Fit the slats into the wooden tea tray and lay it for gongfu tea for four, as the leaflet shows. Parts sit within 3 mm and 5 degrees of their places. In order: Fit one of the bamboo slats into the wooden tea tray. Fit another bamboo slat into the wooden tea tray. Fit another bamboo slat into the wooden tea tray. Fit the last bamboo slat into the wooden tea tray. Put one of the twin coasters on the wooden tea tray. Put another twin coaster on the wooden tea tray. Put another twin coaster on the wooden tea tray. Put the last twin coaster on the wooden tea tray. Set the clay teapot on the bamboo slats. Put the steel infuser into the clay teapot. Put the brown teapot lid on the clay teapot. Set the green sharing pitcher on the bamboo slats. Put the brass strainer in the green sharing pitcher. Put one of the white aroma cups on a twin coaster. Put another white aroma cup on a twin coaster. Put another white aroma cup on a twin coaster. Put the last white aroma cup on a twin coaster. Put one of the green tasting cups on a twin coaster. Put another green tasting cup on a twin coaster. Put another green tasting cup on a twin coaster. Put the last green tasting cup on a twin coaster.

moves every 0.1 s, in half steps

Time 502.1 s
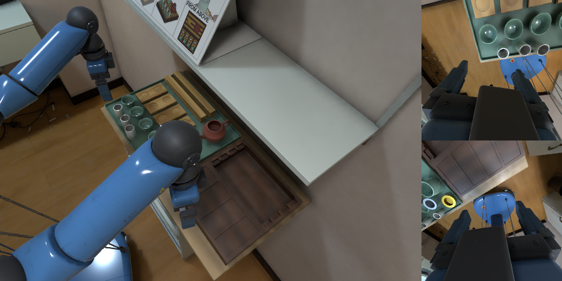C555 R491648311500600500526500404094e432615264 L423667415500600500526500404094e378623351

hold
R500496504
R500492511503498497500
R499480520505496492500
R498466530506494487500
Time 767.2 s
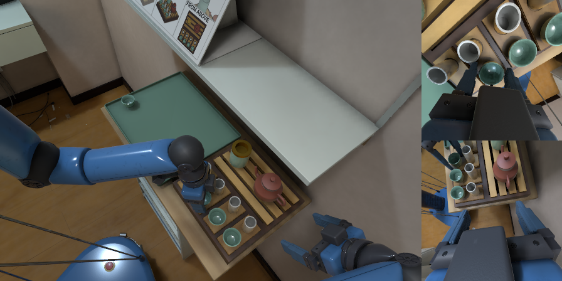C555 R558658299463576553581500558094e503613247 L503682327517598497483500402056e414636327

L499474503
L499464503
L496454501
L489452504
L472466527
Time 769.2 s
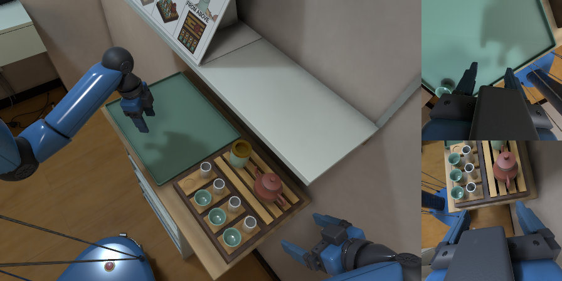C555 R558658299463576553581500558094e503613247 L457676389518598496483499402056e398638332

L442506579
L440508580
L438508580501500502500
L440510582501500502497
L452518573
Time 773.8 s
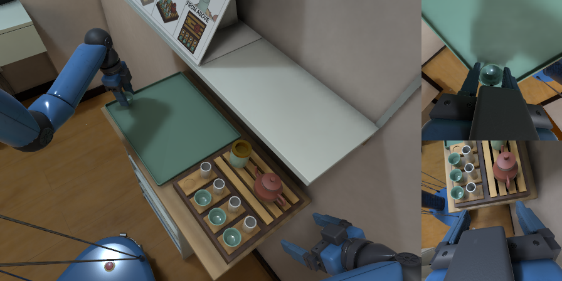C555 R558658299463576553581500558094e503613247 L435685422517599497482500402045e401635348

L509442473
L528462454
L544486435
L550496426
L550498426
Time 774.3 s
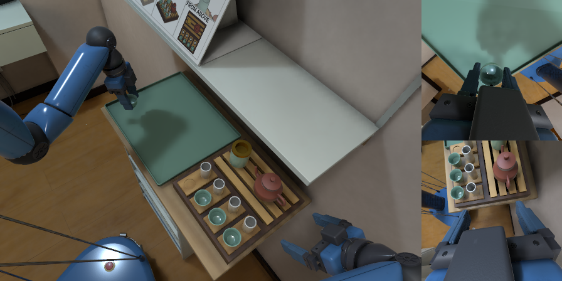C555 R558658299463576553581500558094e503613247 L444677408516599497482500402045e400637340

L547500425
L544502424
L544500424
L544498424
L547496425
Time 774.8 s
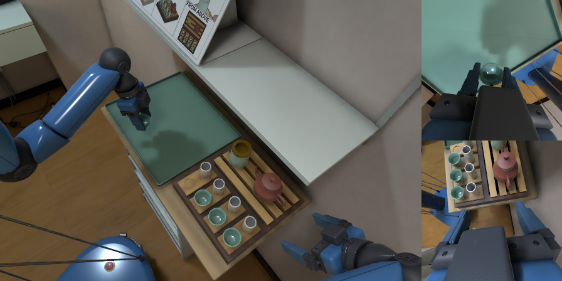C555 R558658299463576553581500558094e503613247 L457677387516599497482500402045e396638330

L550496426
L552500426
L552502428
L552500428
L552500428
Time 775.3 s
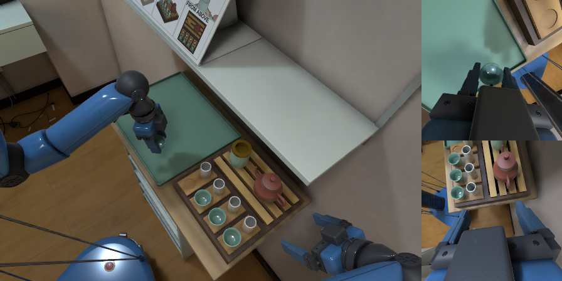C555 R558658299463576553581500558094e503613247 L470677368516599497482500402045e395638328

L550502428
L550502428
L552504428
L552504432
L548506444
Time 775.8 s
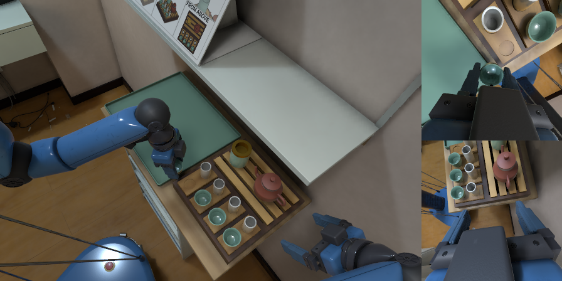C555 R558658299463576553581500558094e503613247 L485678347516599497482500402045e400638328

L542508459
L533510475
L523510487
L518508496
L512504498
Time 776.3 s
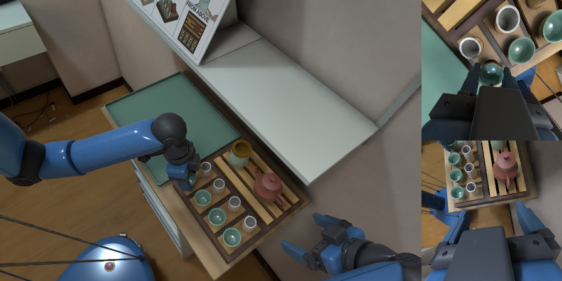C555 R558658299463576553581500558094e503613247 L493680340517599497482500402045e406637329

L506502498
hold
hold
L500502500
L500504500
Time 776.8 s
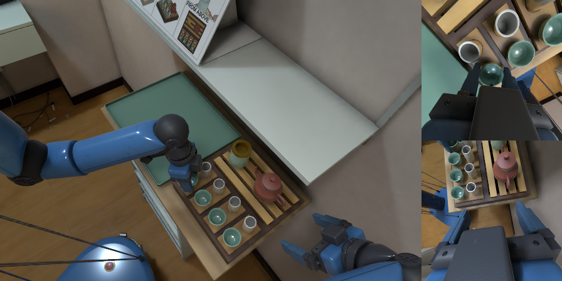C555 R558658299463576553581500558094e503613247 L494681340517599496482499402045e407637329

L500506500
L499506498
hold
hold
hold
L500500500
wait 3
L500500500500500500511
hold
hold
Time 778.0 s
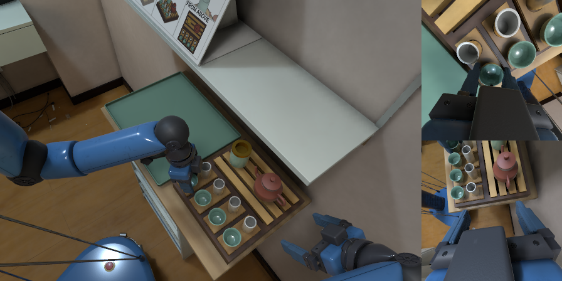C555 R558658299463576553581500558094e503613247 L494682340517599496482499402045e407637329

hold
hold
hold
hold
hold
L500492500
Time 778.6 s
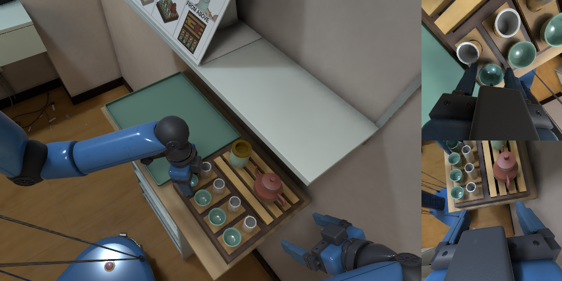C555 R558658299463576553581500558094e503613247 L494682340517599496482499402056e407637329

L502482499
L499472498
L497464497
L496454495
L497450492499498498504
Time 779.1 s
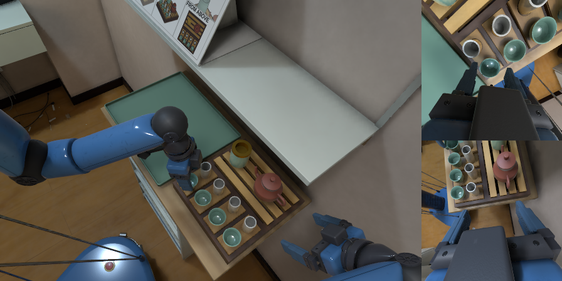C555 R558658299463576553581500558094e503613247 L494672339517598496483499402056e408637329

L500456487502490493500
L499468481502484489509
L500474477503480484500
L499476475504478482505
L499480473504476482500
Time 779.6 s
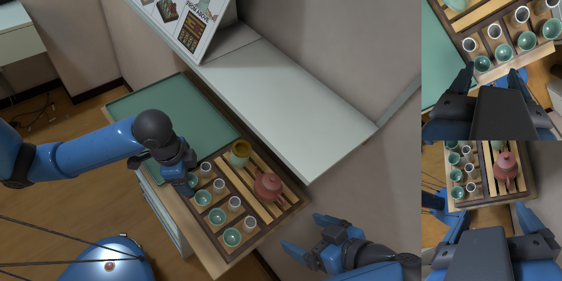C555 R558658299462576553581500558094e503613247 L494664333530595503500503400070e403638327

L500480472504476482504
L503478473504476482500
L505480473502478482505
L504482471502478482500
L502480471504476482505
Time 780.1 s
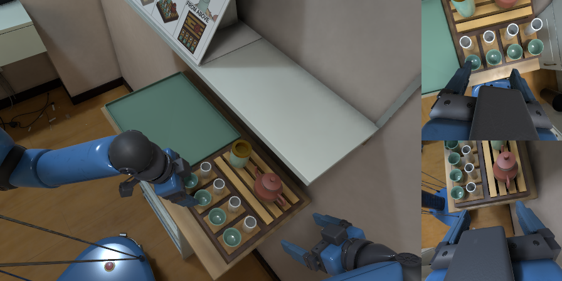C555 R558658299463576553581500558094e503613247 L495659326543589514521505402079e396638326

L500480472504476482500
L499480475503478480505
L499480475503478480500
L497482474504476482503
L497484475503478484500
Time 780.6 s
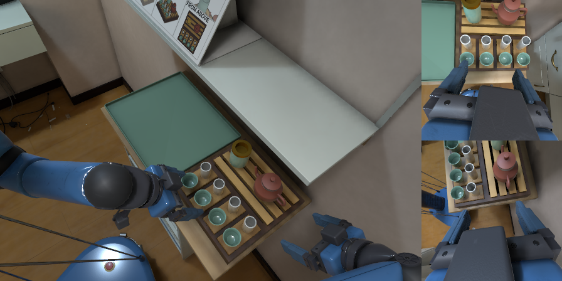C555 R558658299463576553581500558094e503613247 L494653318555578530546502411092e393638327

L499486481502484489500
L501488487501488491500
L502494493502492493500
L499498498
hold
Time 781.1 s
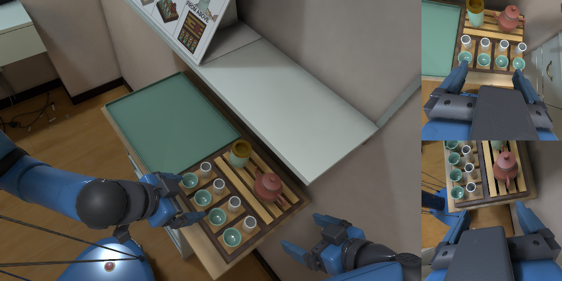C555 R558658299463576553581500558094e503613247 L495651315557574535553500415092e394638326

hold
hold
hold
hold
hold
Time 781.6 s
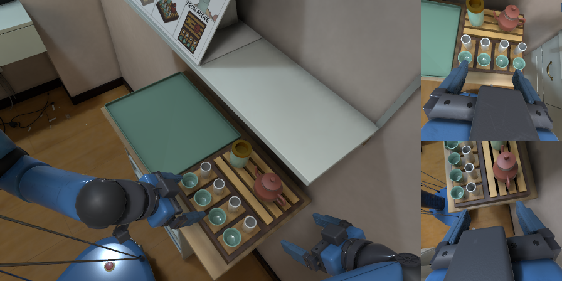C555 R558658299463576553581500558094e503613247 L495651315557574535553500415092e394638326

hold
hold
hold
hold
hold
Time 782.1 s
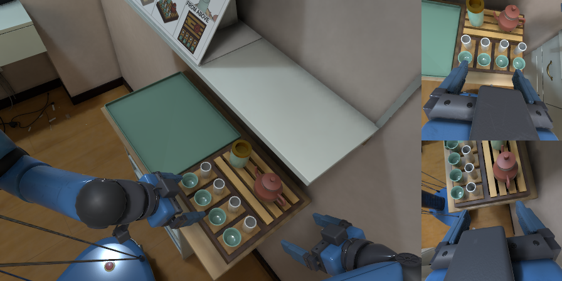C555 R558658299463576553581500558094e503613247 L495651315557574535553500415092e394638326

done
